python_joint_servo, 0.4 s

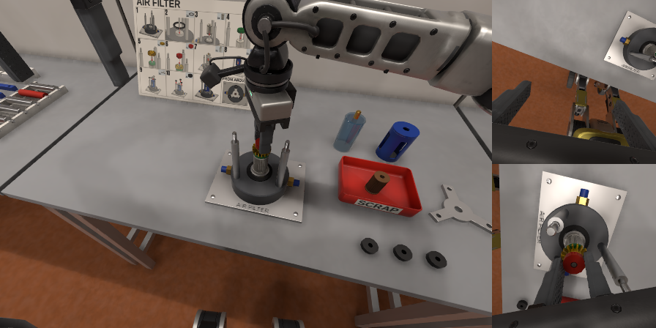R joints 92 14 -85 93 -87 95 152, 416 0 141, -1 0 -100, 96 29 -1, 27. L joints -16 133 43 114 -44 89 -134, 331 229 314, 0 0 -100, 0 -100 0, 110. Torso joints 408. Base. Head 5 50. Camera 117 7 427, 64 6 -77, 9 -100 0
right.servo_j([1.606, 0.251, -1.488, 1.627, -1.526, 1.664, 2.658])
right.gripper.move(0.027)
left.servo_j([-0.276, 2.330, 0.747, 1.993, -0.771, 1.549, -2.332])
left.gripper.move(0.110)
torso.move(0.408)
base.move(0.000, 0.000, 0.000)
head.move(0.086, 0.873)

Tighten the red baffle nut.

right.gripper.move(0.042)
head.move(0.086, 0.871)
